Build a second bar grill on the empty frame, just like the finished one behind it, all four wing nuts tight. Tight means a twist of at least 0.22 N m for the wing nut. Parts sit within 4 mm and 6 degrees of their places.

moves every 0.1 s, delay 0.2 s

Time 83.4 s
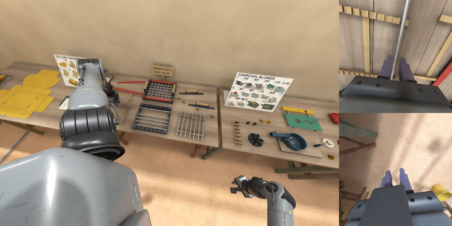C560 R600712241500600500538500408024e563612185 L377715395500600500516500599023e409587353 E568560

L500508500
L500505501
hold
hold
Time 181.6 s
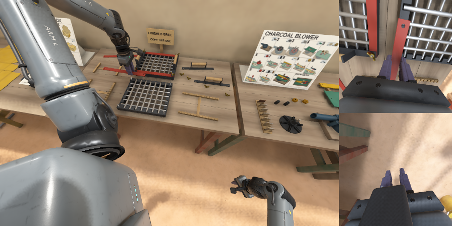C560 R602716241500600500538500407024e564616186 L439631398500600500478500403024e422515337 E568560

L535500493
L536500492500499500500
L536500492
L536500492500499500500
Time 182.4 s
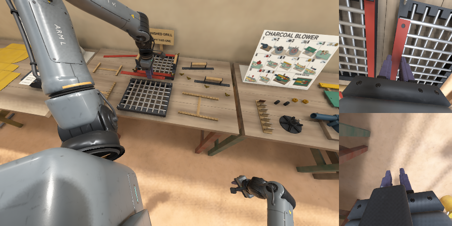C560 R602716241501600500538500407024e564616186 L470632391500600500481500402024e431516341 E568560

L512506497
L505508499
L502508500
L500507500
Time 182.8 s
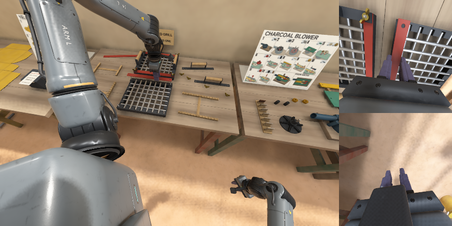C560 R602716242501600500538500407024e564616186 L479634388500600500483500402024e435518344 E568560

hold
hold
hold
L501500501
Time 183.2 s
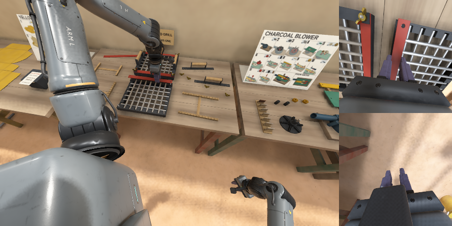C560 R602716242500600500538500407024e564616186 L480637388500600500483500402024e436520345 E568560

L501501502
L501501502
L500500502
L500500502500500501500
hold
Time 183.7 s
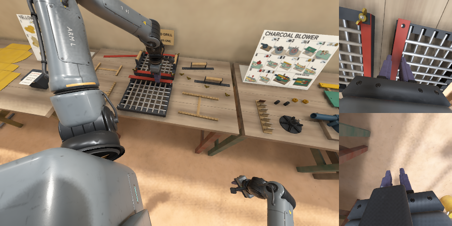C560 R602716241500600500538500407024e564616186 L480637389500600500483500402024e436520346 E568560

hold
hold
hold
L500500500
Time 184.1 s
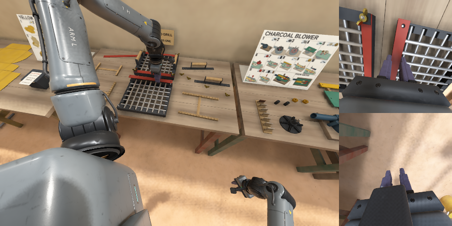C560 R602716241500600500538500407024e564616186 L480637389500600500483500402024e437520346 E568560

L500501500
L500501500
L500501500
L500501500
L500502500
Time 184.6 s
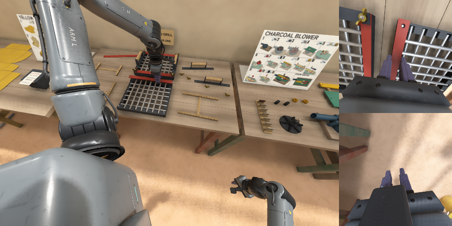C560 R602716241500600500538500407024e564616186 L480638389500600500483500402024e437521346 E568560

L500502500
hold
L500500500
hold
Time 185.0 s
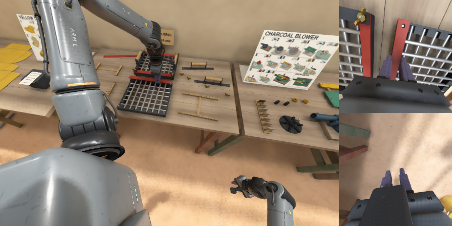C560 R602716242500600500538500407024e564616186 L480639389500600500483500402024e437521347 E568560

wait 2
L500500501
L500502501
L500504500
L499505500
L499505500
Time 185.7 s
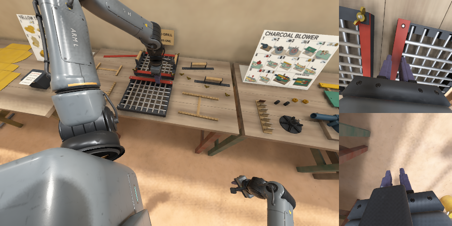C560 R602716241500600500538500407024e564616186 L480640389500600500483500402024e437522347 E568560

L499504501
L500502501
L500501501
L500502500
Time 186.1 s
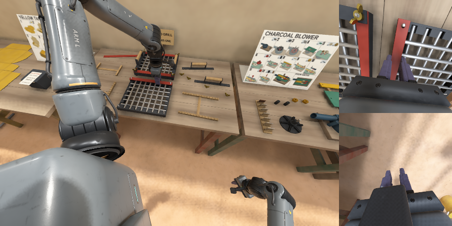C560 R602716241500600500538500407024e564616186 L480642389500600500483500402024e437523348 E568560

L500502500
L500501500
L500501501
hold
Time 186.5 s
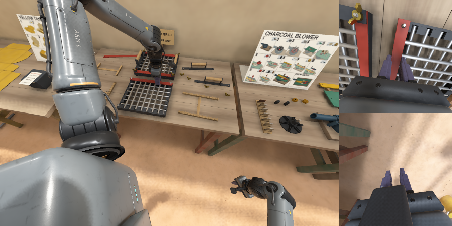C560 R602716241500600500538500407024e564616186 L480643389500600500482500402024e437524349 E568560

hold
hold
L500502500500500500515
L500502500500500500511
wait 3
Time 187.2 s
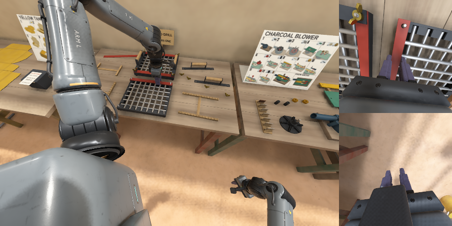C560 R602716242500600500538500407024e564616186 L480643390500600500483500402024e437524349 E568560

hold
L500498499
L500494499
L501487500
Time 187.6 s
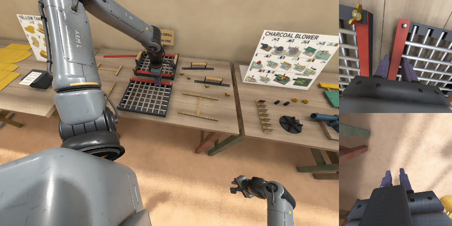C560 R602716242500600500538500407024e564616186 L480643390500600500483500402035e437524349 E568560

L501480500
L498475501
L493473502500499500500
L487477505501495499505e481493490
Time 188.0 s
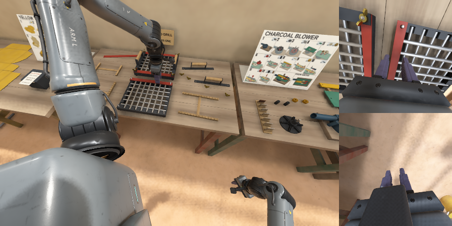C560 R602716242500600500538500407024e564616186 L480637389500600500483500402035e437521346 E568560

L481486508501489497500
L474493509501485495510
L470496510502484495500
L468497510502484495505
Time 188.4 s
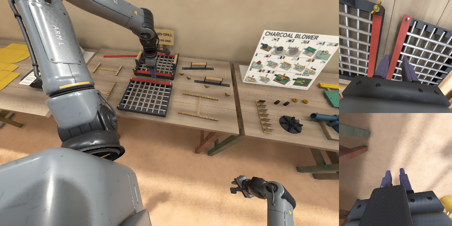C560 R602716242500600500538500407024e564616186 L474628392503600501494501400043e429518342 E568560

L467497511502484496500
L467497512502484496505
L468498512503484495500
L467498512503484495505
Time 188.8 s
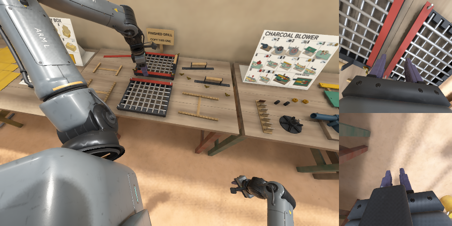C560 R602716242500600500538500407024e564616186 L459627397510599506519504402055e416518337 E568560

L467498511502484495500
L467498511502484495506
L466497512502484496500
L466497512502484496505
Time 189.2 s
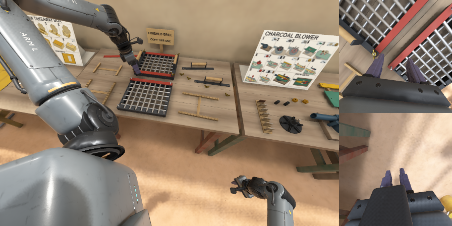C560 R602716242500600500538500407024e564616186 L445626402515598513543505410065e406520332 E568560

L466497513502484495500
L467497514502484495505
L469497515502484495500
L472498517503484495505
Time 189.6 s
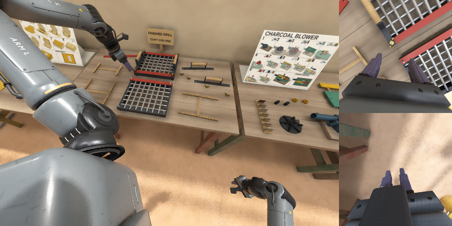C560 R602716242500600500538500407024e564616186 L430625407518596520564503423076e398522327 E568560

L475500519503484496500
L477501524504485496500
L478502529507486496500
L481503533510488497500
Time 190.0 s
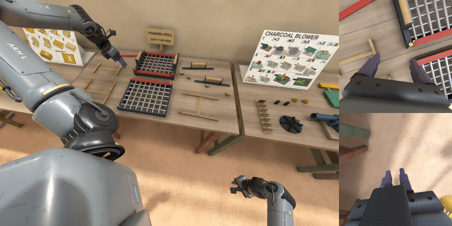C560 R602716241500600500538500407024e564616186 L418624415519594528581501441081e393526325 E568560

L484504535510489498500
L486504537509489498500
L488504539510489497500
L489505539510489497500
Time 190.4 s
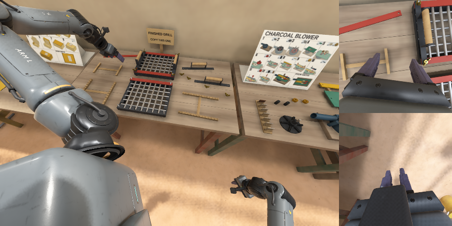C560 R602716241500600500538500407024e564616186 L409625430517588543590503457081e390533328 E568560

L489505539509489498500
L489506539509489498500
L489506539510489498500
L488507538510489498500
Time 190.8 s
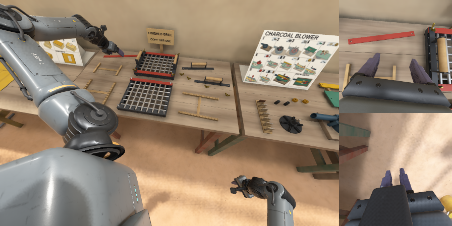C560 R602716241500600500538500407024e564616186 L404628447512581557596504473081e391542335 E568560

L488506537510489498500
L489506537510489498500
L490506535509489497500
L492507530508491498500
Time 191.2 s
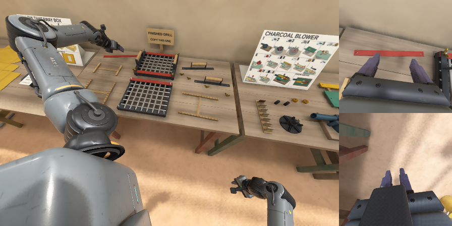C560 R602716242500600500538500407024e564616186 L399630462506573568599503488081e394552343 E568560

L495509522506494499500
L498511515503497500500
L500513512501498500500
L501515510
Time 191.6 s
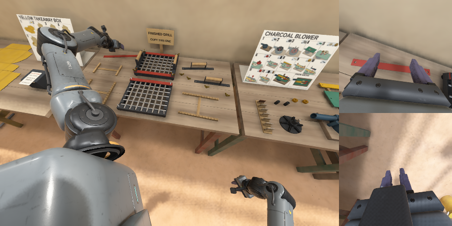C560 R602716242501600500538500407024e564616186 L395634475498564576600500502081e401562350 E568560

L502516509
L501514507
L501511506
L501507505
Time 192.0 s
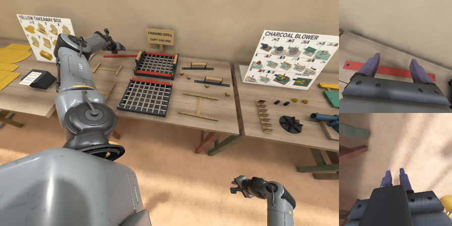C560 R602716242501600500538500407024e564616186 L396641480498564577600500503081e407569355 E568560

hold
hold
L500500500
hold
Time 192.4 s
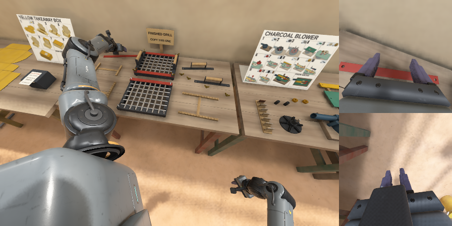C560 R602716242501600500538500407024e564616186 L396643481497564577600500503081e411573357 E568560

L500501500
L500503500
L500504500
L500505500
L500505500500501500500
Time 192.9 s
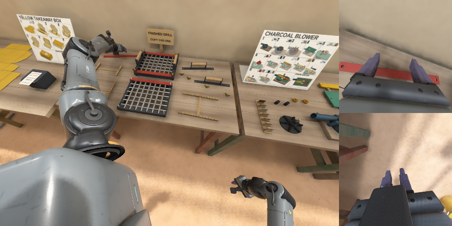C560 R602716242500600500538500407024e564616186 L396644481497564577600500503081e411573357 E568560

L500505501
L500505501
L500505501
L500505500
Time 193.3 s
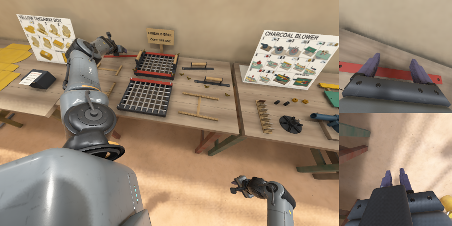C560 R602716242500600500538500407024e564616186 L396646482498564577600500502081e412575358 E568560

L500504500
L499503499
L500502499
L500501500
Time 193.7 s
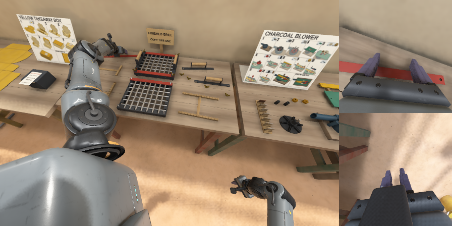C560 R602716242500600500538500407024e564616186 L396648482498564577600500502081e414576358 E568560

L500501500
L500501500
L500502500
L500502501
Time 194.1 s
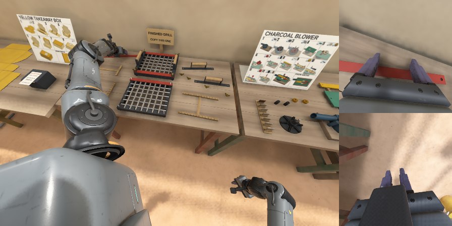C560 R602716242500600500538500407024e564616186 L396649481498564577600500502081e414576358 E568560

L500502500
L501502500
L501500500
hold
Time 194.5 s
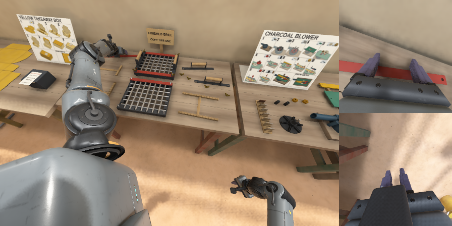C560 R602716242500600500538500407024e564616186 L396649482498564577600500503080e415577358 E568560

hold
hold
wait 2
L500500499
L500500496
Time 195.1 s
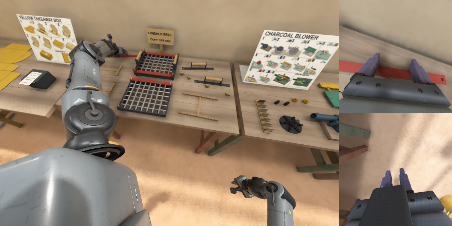C560 R602716242500600500538500407024e564616186 L396649482498564577600500502081e414577358 E568560

L501501494500501500500
L501501493
L501501492500501500500
L501502492499501500500
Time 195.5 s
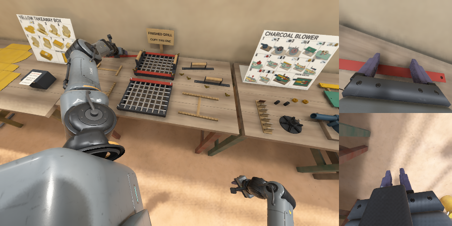C560 R602716242500600500538500407024e564616186 L396649480498564577600500502081e412575357 E568560

L501502492499501500500
L501501492499502500500
L501501491
L501501492500501500500
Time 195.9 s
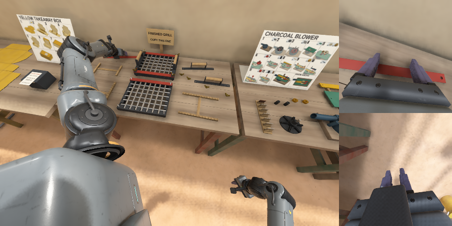C560 R602716242500600500538500407024e564616186 L397649477500564577600500500081e408572356 E568560

L502501492500501500500
L502501492
L501501492499501500500
L500501492499502500500
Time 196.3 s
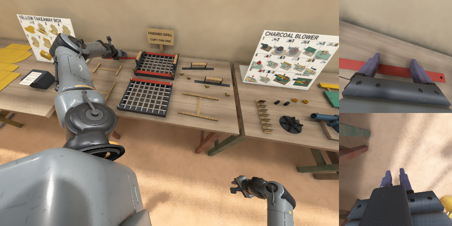C560 R602716242500600500538500407024e564616186 L397649474501564577600500499081e405568354 E568560

L501501492
L501501492500501500500
L501501492500501500500
L501501493500502500500
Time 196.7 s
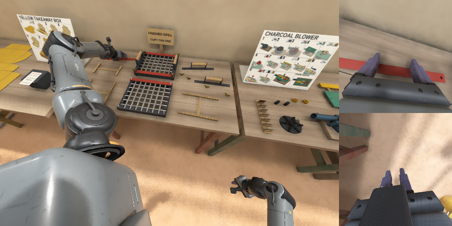C560 R602716242500600500538500407024e564616186 L398649470502564576600500497081e403566352 E568560

L501501493500503500500
L501501492500503500500
L502501492499503500500
L502501493499503500500
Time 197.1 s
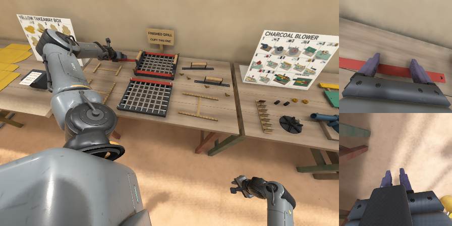C560 R602716242500600500538500407024e564616186 L398649467505564577600501493081e400564350 E568560

L502501493500503499500
L502501493500503499500
L501501493500503500500
L501501492499503500500
